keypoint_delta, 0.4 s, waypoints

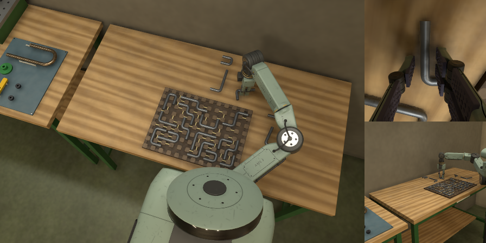R 258 1311 727, 0 100 0, 2 0 -100, 30. Base. Camera 1332, -3 92 39, 100 3 0

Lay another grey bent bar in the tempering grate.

R500501500501499470499499530 B500500500
